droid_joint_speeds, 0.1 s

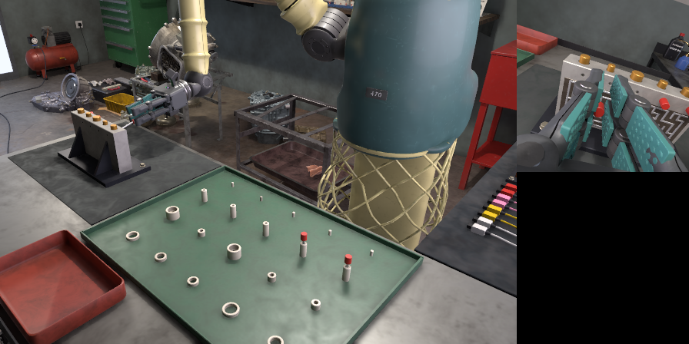R joints 153 36 -28 138 -35 73 -12, 619 -505 126, 98 -10 -15, -10 -99 0, 11. Torso joints 582. Camera 1323 344 522, -74 -48 -48, -55 84 0

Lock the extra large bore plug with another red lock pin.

[-0.05, 0.24, -0.12, -0.14, -0.14, 0.39, -0.04, 0.94, 0.000]
